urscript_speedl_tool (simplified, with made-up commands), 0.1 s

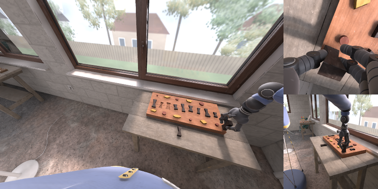R 650 687 350, 0 100 0, -5 0 100, 21, tips 0 -18 174, 15 29 178, -15 22 176. Base. Camera 793, 0 71 71, 100 1 0

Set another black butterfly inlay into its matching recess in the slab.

speedl(in_tool([-0.001, -0.004, -0.039, -0.02, 0.27, -0.18]), a=5)
rq_move(245)
set_thumb([0.000, 0.000, 0.000])
set_index([0.000, 0.000, 0.000])
set_middle([0.000, 0.000, 0.000])
set_base([0.000, 0.000, 0.00])
